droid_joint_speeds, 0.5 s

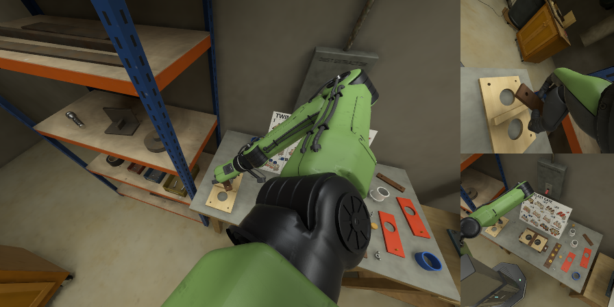R joints -53 96 129 -15 36, 340 -287 104, 28 -16 -95, 49 87 0, 16, tips 16 23 107, 18 63 109, 7 45 63, -10 43 56. Torso joints 816. Base. Head -49 52. Camera 101 -57 705, 41 -47 -78, -75 -66 0

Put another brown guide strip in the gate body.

[0.00, 0.00, 0.00, -0.01, 0.01, 0.99, 0.000, 0.000, 0.000, 0.000, 0.000, 0.000, 0.000, 0.000, 0.000, 0.000, 0.000, 0.000, 0.000, 0.000, 0.000, -0.514, 0.00, 0.00]
